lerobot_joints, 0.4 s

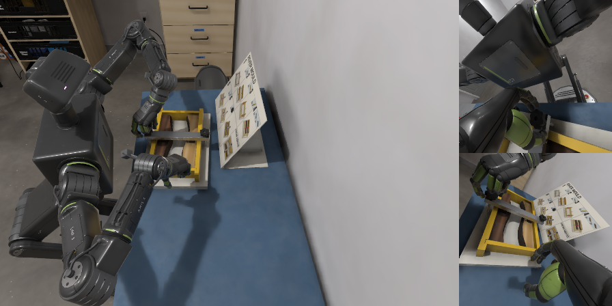R joints 144 73 -118 138 109 -60 15, 320 -180 126, 0 0 -100, 65 76 0, 49, tips 15 15 125, 24 79 125, 7 79 125, -10 40 66, -21 39 59. L joints 121 37 -103 121 151 -76 -82, 242 81 111, 0 0 -100, 90 44 0, 47, tips 15 -15 124, 24 -77 125, 6 -78 125, -10 -40 66, -22 -39 59. Torso joints 281. Base. Camera 334 -766 946, 18 61 -77, 97 -24 4
{"right_j1.pos": 144.3, "right_j2.pos": 72.9, "right_j3.pos": -118.1, "right_j4.pos": 137.8, "right_j5.pos": 108.6, "right_j6.pos": -59.7, "right_j7.pos": 15.3, "right_grip.pos": 51, "right_thumb_x.pos": 15.4, "right_thumb_y.pos": 14.9, "right_thumb_z.pos": 124.5, "right_index_x.pos": 23.7, "right_index_y.pos": 78.6, "right_index_z.pos": 125.1, "right_middle_x.pos": 6.8, "right_middle_y.pos": 78.5, "right_middle_z.pos": 125.0, "right_ring_x.pos": -9.8, "right_ring_y.pos": 40.1, "right_ring_z.pos": 66.1, "right_little_x.pos": -20.9, "right_little_y.pos": 39.2, "right_little_z.pos": 59.4, "left_j1.pos": 121.2, "left_j2.pos": 37.5, "left_j3.pos": -103.2, "left_j4.pos": 120.9, "left_j5.pos": 151.2, "left_j6.pos": -75.7, "left_j7.pos": -82.0, "left_grip.pos": 49, "left_thumb_x.pos": 15.2, "left_thumb_y.pos": -15.3, "left_thumb_z.pos": 124.3, "left_index_x.pos": 23.6, "left_index_y.pos": -77.2, "left_index_z.pos": 125.0, "left_middle_x.pos": 6.3, "left_middle_y.pos": -77.7, "left_middle_z.pos": 125.1, "left_ring_x.pos": -9.9, "left_ring_y.pos": -39.8, "left_ring_z.pos": 66.4, "left_little_x.pos": -21.6, "left_little_y.pos": -39.1, "left_little_z.pos": 59.4, "t1.pos": 281.4, "forward.pos": 0.0, "left.pos": 0.0, "turn_left.pos": 0.0}

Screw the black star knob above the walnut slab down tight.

{"right_j1.pos": 144.1, "right_j2.pos": 73.0, "right_j3.pos": -118.3, "right_j4.pos": 138.0, "right_j5.pos": 108.2, "right_j6.pos": -59.5, "right_j7.pos": 15.4, "right_grip.pos": 51, "right_thumb_x.pos": 15.5, "right_thumb_y.pos": 15.0, "right_thumb_z.pos": 124.5, "right_index_x.pos": 23.4, "right_index_y.pos": 79.0, "right_index_z.pos": 124.8, "right_middle_x.pos": 6.8, "right_middle_y.pos": 78.4, "right_middle_z.pos": 125.0, "right_ring_x.pos": -9.8, "right_ring_y.pos": 40.0, "right_ring_z.pos": 66.2, "right_little_x.pos": -20.6, "right_little_y.pos": 39.2, "right_little_z.pos": 59.5, "left_j1.pos": 133.7, "left_j2.pos": 51.9, "left_j3.pos": -112.7, "left_j4.pos": 135.6, "left_j5.pos": 140.2, "left_j6.pos": -50.4, "left_j7.pos": -39.6, "left_grip.pos": 49, "left_thumb_x.pos": 15.0, "left_thumb_y.pos": -15.4, "left_thumb_z.pos": 124.3, "left_index_x.pos": 23.6, "left_index_y.pos": -77.7, "left_index_z.pos": 125.0, "left_middle_x.pos": 6.3, "left_middle_y.pos": -78.1, "left_middle_z.pos": 125.1, "left_ring_x.pos": -9.9, "left_ring_y.pos": -39.8, "left_ring_z.pos": 66.4, "left_little_x.pos": -21.4, "left_little_y.pos": -39.1, "left_little_z.pos": 59.5, "t1.pos": 283.2, "forward.pos": 0.0, "left.pos": 0.0, "turn_left.pos": 0.0}
